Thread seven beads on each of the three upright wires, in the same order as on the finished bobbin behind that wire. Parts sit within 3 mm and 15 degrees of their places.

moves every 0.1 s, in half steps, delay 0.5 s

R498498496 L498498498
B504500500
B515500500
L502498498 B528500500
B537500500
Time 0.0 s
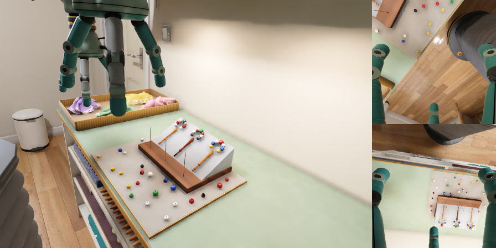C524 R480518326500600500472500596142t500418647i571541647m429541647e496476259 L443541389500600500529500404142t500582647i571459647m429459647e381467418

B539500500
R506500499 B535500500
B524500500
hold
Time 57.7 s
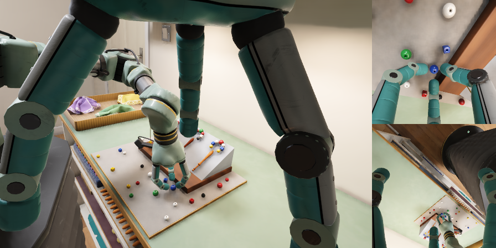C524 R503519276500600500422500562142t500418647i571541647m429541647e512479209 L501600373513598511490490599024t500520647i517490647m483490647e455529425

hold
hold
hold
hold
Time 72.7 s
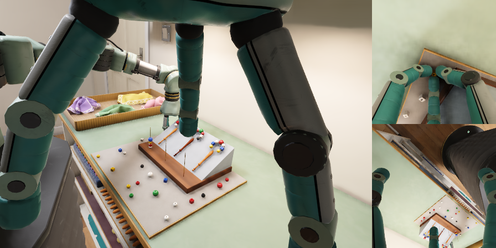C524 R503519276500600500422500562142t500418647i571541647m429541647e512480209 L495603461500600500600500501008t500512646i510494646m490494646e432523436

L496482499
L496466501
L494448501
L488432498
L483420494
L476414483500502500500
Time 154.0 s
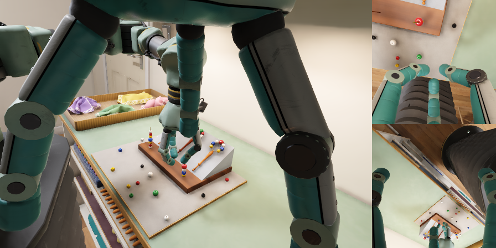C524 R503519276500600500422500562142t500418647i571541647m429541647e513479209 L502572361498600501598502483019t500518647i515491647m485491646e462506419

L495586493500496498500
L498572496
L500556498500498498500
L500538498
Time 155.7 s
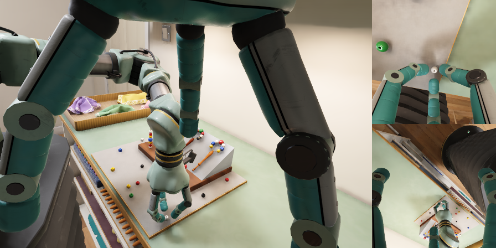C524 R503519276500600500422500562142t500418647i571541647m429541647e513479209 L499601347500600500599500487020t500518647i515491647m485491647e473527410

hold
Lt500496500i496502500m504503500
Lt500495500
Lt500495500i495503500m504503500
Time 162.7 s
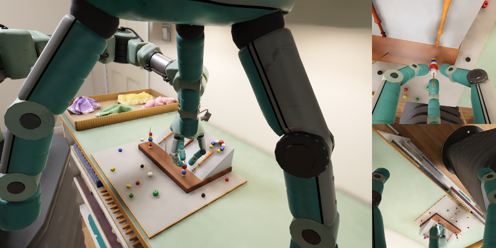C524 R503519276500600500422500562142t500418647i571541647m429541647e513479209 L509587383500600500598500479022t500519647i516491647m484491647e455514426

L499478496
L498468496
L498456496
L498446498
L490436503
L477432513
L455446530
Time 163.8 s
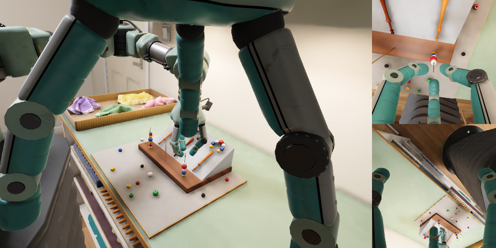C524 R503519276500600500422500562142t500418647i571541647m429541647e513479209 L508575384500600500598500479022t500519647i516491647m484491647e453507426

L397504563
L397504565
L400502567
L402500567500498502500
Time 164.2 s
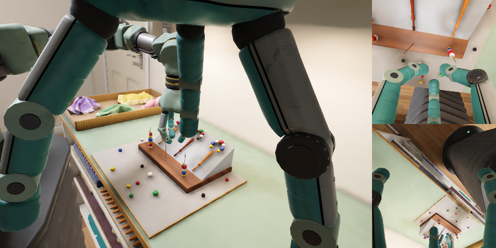C524 R503519276500600500422500562142t500418647i571541647m429541647e513479209 L496571392500600500598500479022t500519647i516491647m484491647e439506433

L404498567
L403498565
L403500563500498500500
L401512559
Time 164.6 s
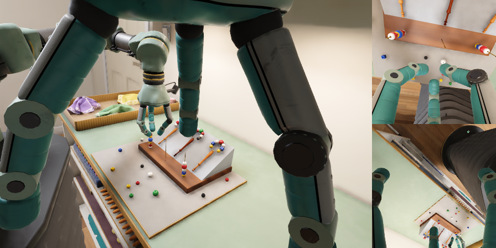C524 R503519276500600500422500562142t500418647i571541647m429541647e513479209 L480572403500600500598500480022t500519647i516491647m484491647e419508438

L404528554
L421554544
L443576531
L470586516500498502500
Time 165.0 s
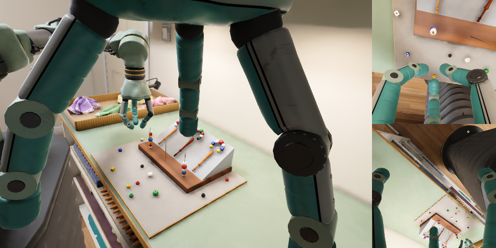C524 R503519276500600500422500562142t500418647i571541647m429541647e513479209 L465572414500600500598500481022t500519647i516491647m484491647e399512439

L488586503
L498576498
L499566496
L500552498
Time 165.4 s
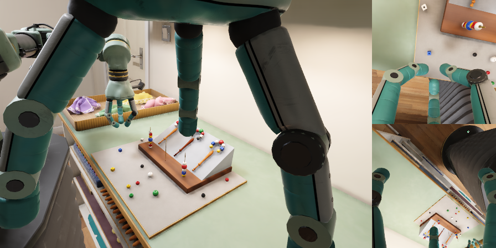C524 R503519276500600500422500562142t500418647i571541647m429541647e513479209 L452578421500600500598500481022t500519647i516491647m484491647e385517437

L500540498
L500528498
L500518498
L500512498
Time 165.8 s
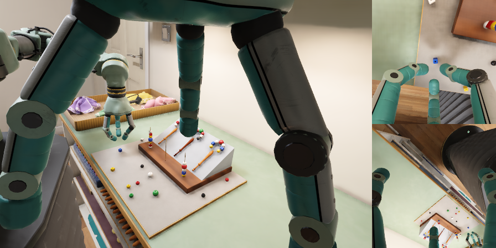C524 R503519276500600500422500562142t500418647i571541647m429541647e513479209 L450593423499600500598501482022t500519647i516491647m484491647e383519437

hold
hold
hold
hold
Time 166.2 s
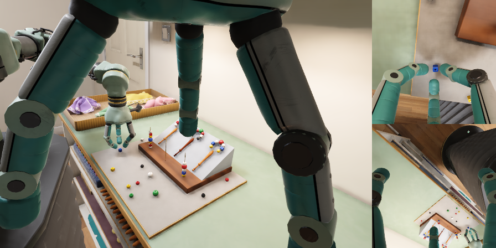C524 R503519276500600500422500562142t500418647i571541647m429541647e513479209 L450599423499600500598500482022t500519647i516491647m484491647e385519437

hold
hold
L499496496
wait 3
L499500496
L501504496
L499508494
L499510496
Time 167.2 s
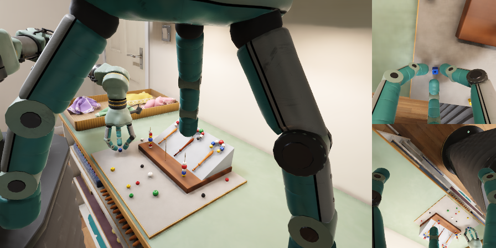C524 R503519276500600500422500562142t500418647i571541647m429541647e513479209 L450600423500600500598500482022t500519647i516491647m484491647e385519437

L498510496
L498508498
hold
hold
hold
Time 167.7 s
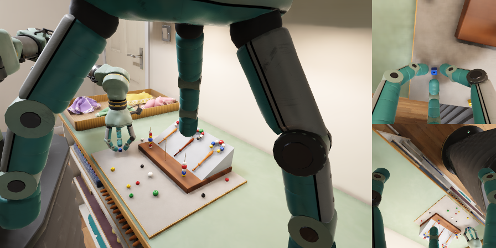C524 R503519276500600500422500562142t500418647i571541647m429541647e513479209 L451601422500600500598500482022t500519647i516491647m484491647e386519437

Lt500495500i496502500m504502500
Lt500494500
Lt500494500i495503500m504502500
Lt500495500i496503500m505503500
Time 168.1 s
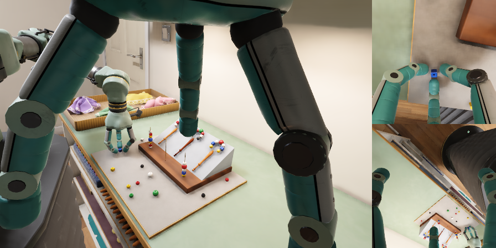C524 R503519276500600500422500562142t500418647i571541647m429541647e513479209 L450603422500600500598500482022t500519647i516491647m484491647e386519438

Lt500497498i496503498m504503498
Lt500496498i495503497m505503497
Lm504502497
Li496502498
Lt500497499m503501499
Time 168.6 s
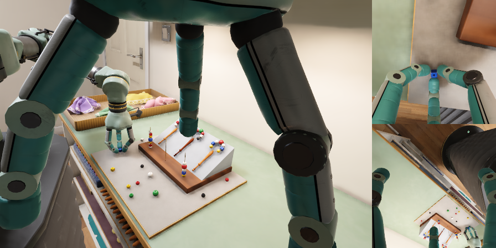C524 R503519276500600500422500562142t500418647i571541647m429541647e513479209 L451603422500600500598500482014t500514647i513493647m487492647e386519438

hold
Lm504501499
hold
hold
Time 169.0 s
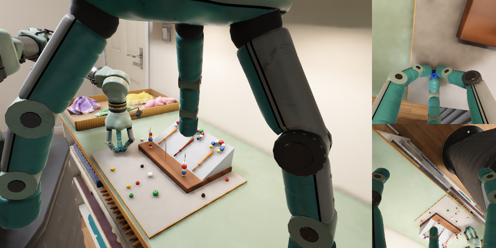C524 R503519276500600500422500562142t500418647i571541647m429541647e513479209 L450603422500600500598500482010t500512646i511494646m488494646e386519438

L499492496e496512499
L499484496
L498472496
L500456498
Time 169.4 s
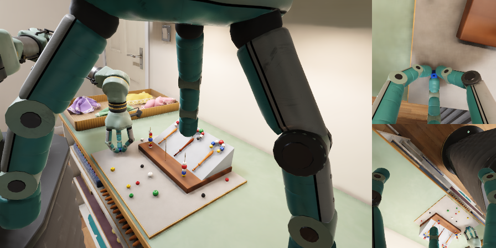C524 R503519276500600500422500562142t500418647i571541647m429541647e513479209 L450603422500600500598500482010t500512646i511494646m488493646e386519438

L500438498
L505424495
L520420483
L540422469
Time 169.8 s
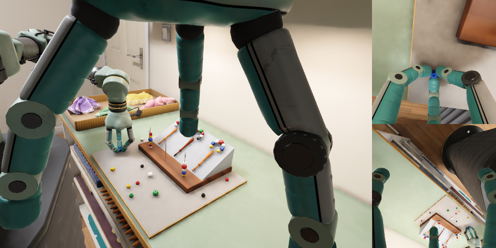C524 R503519276500600500422500562142t500418647i571541647m429541647e512480209 L451602422500600500598500482010t500512646i511494646m488493647e385521437

L559430456
L572438449
L582444443500502500500
L589446440
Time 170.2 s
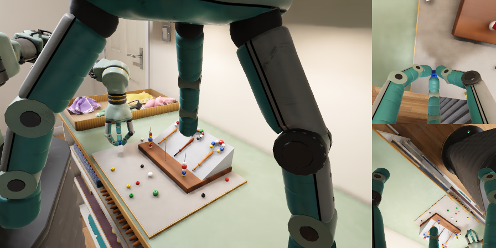C524 R503519276500600500422500562142t500418647i571541647m429541647e512480209 L451594422500600500598500482010t500512646i511494646m488493647e384520437

L591450438e623464501
L593456436500502500500
L590466434
L592474434
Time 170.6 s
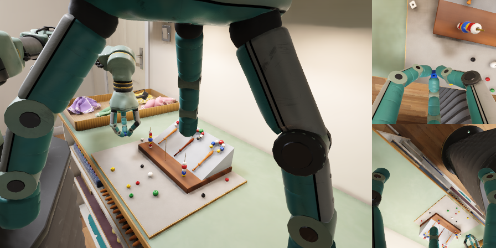C524 R503519276500600500422500562142t500418647i571541647m429541647e512480209 L460582415500600500598500482010t500512646i511494646m488493647e397517439

L591484436
L591490438500502498500
L589494440
L587494443
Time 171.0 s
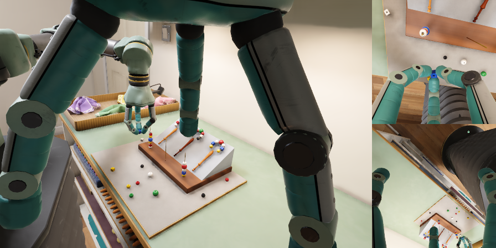C524 R503519276500600500422500562142t500418647i571541647m429541647e512480209 L475574406500600500598500481010t500512646i511494646m488493647e416511439

L580496448
L571498455
L559500460500502500500
L550504465
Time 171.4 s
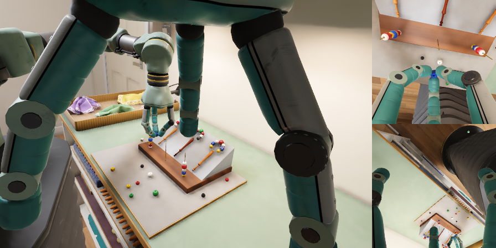C524 R503519276500600500422500562142t500418647i571541647m429541647e512480209 L490572396499600500598501480010t500512646i511494646m488493647e435509435

L535510471
L522516481
L511516491
L504512498
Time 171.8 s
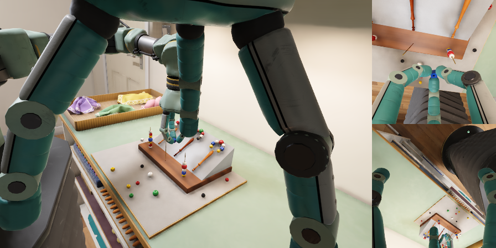C524 R503519276500600500422500562142t500418647i571541647m429541647e512480209 L502572388500600500598500480010t500512646i511494646m488493647e445508430

L500506500500500498500
L496504501
L496500501
Lt500498499i497502499m505502498
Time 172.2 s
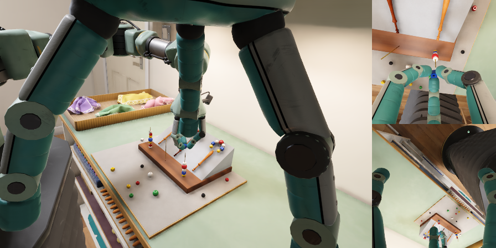C524 R503519276500600500422500562142t500418647i571541647m429541647e512480209 L509574383499600500598501479010t500512646i511494646m488493647e454510426

hold
hold
hold
hold
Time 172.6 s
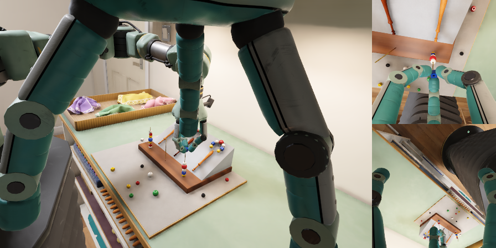C524 R503519276500600500422500562142t500418647i571541647m429541647e512480209 L510576383500600500598500479010t500512646i511494646m488493647e454510426

L498498500
hold
hold
hold
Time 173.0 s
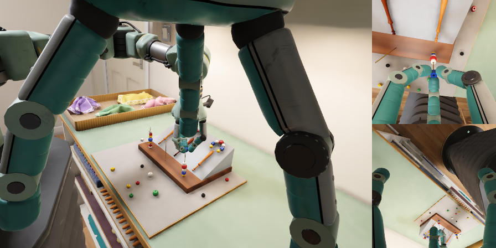C524 R503519276500600500422500562142t500418647i571541647m429541647e512480209 L510576384500600500598500479010t500512646i512494647m489494646e453510426

L496498499
hold
L496500501
L498502500i496503498m503501498
L498504500
L498506500
L498508498
L498510500
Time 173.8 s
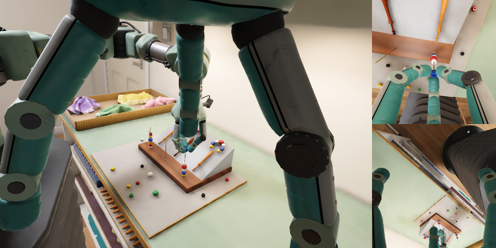C524 R503519276500600500422500562142t500418647i571541647m429541647e512480209 L509576384500600500598500479010t500512646i512494647m489494646e453511426

L498514500
L500518500
L500522500
L498524500
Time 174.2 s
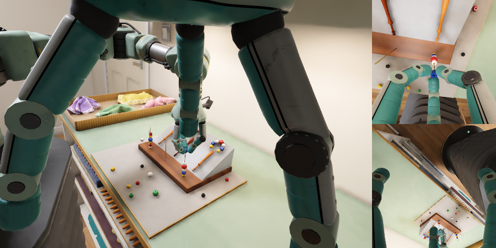C524 R503519276500600500422500562142t500418647i571541647m429541647e512480209 L509577384500600500598500479010t500512646i512494647m489493646e453511426

L498522498
L498518496i496502498
L498514496
hold
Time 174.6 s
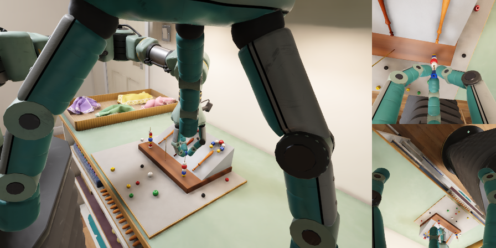C524 R503519276500600500422500562142t500418647i571541647m429541647e512480209 L509580384500600500598500479010t500512646i511494647m489493646e453512426

hold
hold
hold
Lt500499500i498501499m502501500
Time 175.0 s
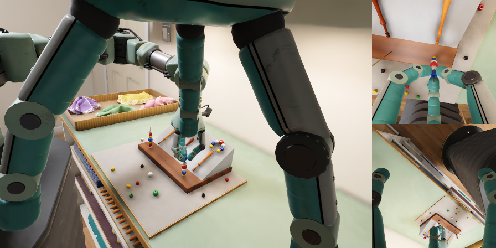C524 R503519276500600500422500562142t500418647i571541647m429541647e512480209 L510583384500600500598500479010t500512646i511494647m489493646e454515426

Lt500501500i499500500m501500500
Lt500502500i501499500m499499500
Lt500503500i503499500m497498500
Lt500504500i504498500m496498500
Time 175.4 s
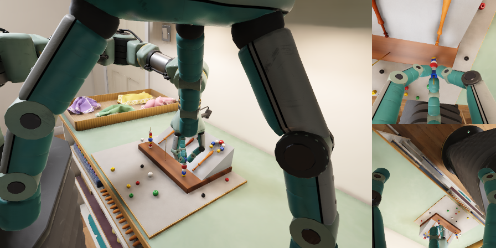C524 R503519276500600500422500562142t500418647i571541647m429541647e512480209 L509584384500600500598500479010t500512646i511494647m489493646e454515426

Lt500505500i505497500m495497500
Lm497499500
Li502498500
hold
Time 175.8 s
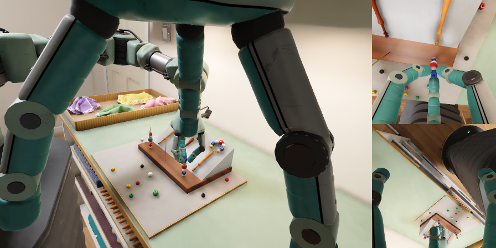C524 R503519276500600500422500562142t500418647i571541647m429541647e512480209 L509584384500600500598500479012t500514647i512493647m488493646e454515426

hold
hold
Lm500499500
hold
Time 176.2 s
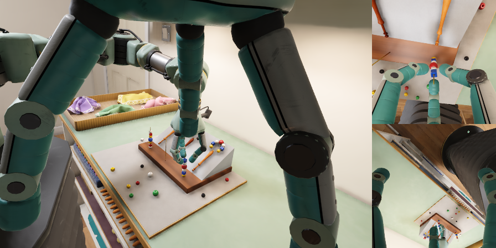C524 R503519276500600500422500562142t500418647i571541647m429541647e512480209 L509584384500600500598500479023t500519647i517491647m483491646e454515426

hold
L498492498
L498486498
L498470498
L498456498
L491440495
L479434491502502500500
L450446484502504500500
L420464476500508500500t500499500i499501500
L398484473500508500500t500496499i495503498m504503499
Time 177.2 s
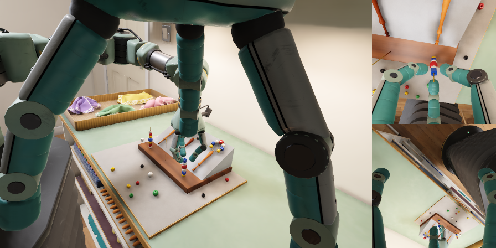C524 R503519276500600500422500562142t500418647i571541647m429541647e512480209 L509582384500600500598500479023t500519647i517490647m483490646e454513426

L386494474500508500500t500498500i498501500m502501500
L382502475500508502500t500497499i496502498m504503499
L382508475500508502500t500501501i501499501m499500501e448504523
L388522474498510502500t500501500
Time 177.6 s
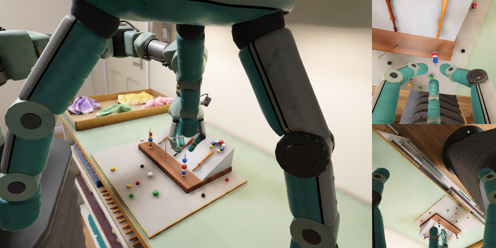C524 R503519276500600500422500562142t500418647i571541647m429541647e512480209 L505573382500600500597500478023t500519647i517490647m483490646e450509428

L398540475498510502500
L423566480500510502500
L449588482500508500500
L472596487500508500500
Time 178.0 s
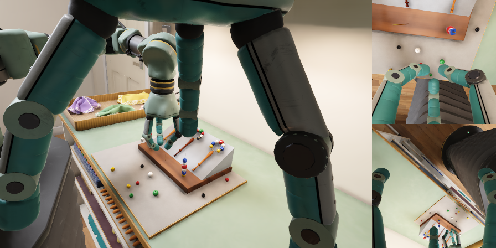C524 R503519276500600500422500562142t500418647i571541647m429541647e512480209 L487572378501600500596500473016t500516646i514492646m486492646e441509432

L485594492498508500500
L491580495
L494564499500504500500
L496544501
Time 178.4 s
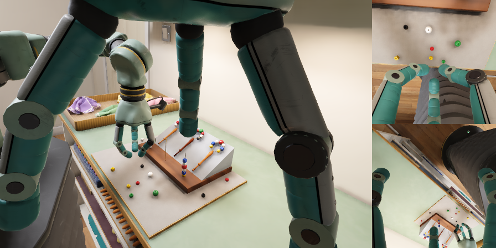C524 R503519276500600500422500562142t500418647i571541647m429541647e512480209 L473578375500600500595500468019t500517646i515491647m485492647e436512434

L498528500
L498516500
hold
hold
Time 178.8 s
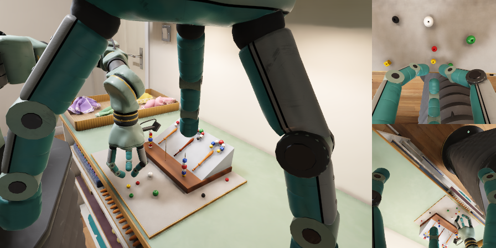C524 R503519276500600500422500562142t500418647i571541647m429541647e512480209 L470595373500600500593500464019t500517646i515491647m485491647e437523434

hold
hold
L498500498
L498504498
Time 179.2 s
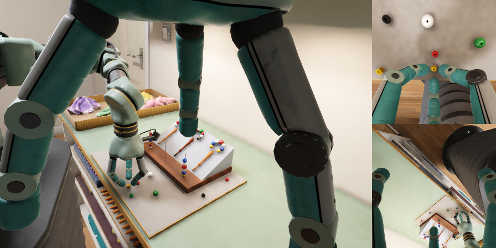C524 R503519276500600500422500562142t500418647i571541647m429541647e512480209 L470599374500600500593500464019t500517646i515491647m485491647e437525434

L500508498
L500512498
L500512498
L498512500
L498510500
